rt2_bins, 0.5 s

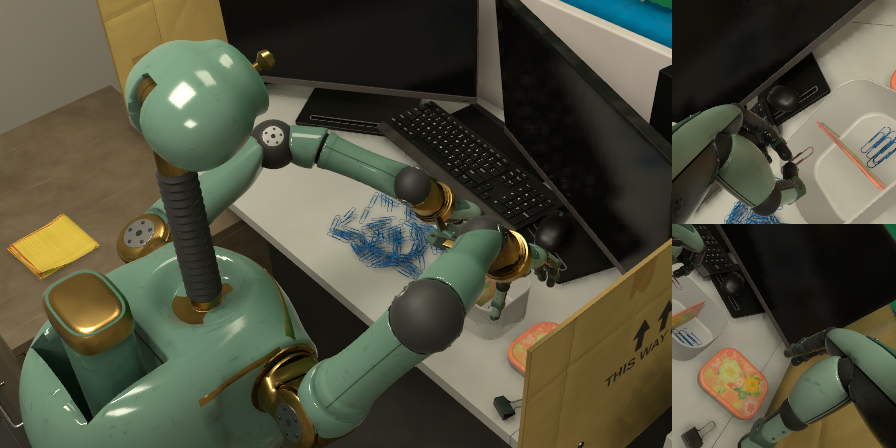R 425 -189 971, 0 0 -100, 100 0 0, 81, tips 13 -10 103, 18 89 104, 3 89 105. L 520 11 861, 0 0 -100, -100 3 0, 0, tips 15 -28 91, 17 -44 92, 6 -37 56. Camera -259 -736 1888, 43 61 -67, 77 -63 -8

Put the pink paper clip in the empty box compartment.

0 128 128 128 128 128 128 0 128 128 128 128 128 128 128 128 128 130 126 129 128 129 131 255 128 128 128 128 128 128 128 128 128
